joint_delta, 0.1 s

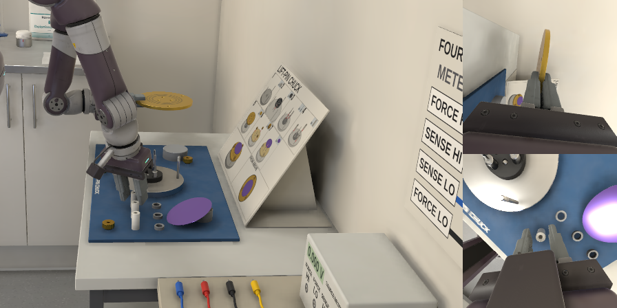R joints 1 20 76 64 60 19 -116, 438 -131 37, 18 28 -94, 85 -52 1, 32. L joints 25 42 81 68 -17 -100 -93, 467 310 118, 99 15 -1, 1 0 100, 8. Torso joints 846. Base. Camera 384 -1461 642, 18 92 -35, 98 -16 8

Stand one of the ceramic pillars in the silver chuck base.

R500501498501498500502479 L500503500496500494500492 B500500500
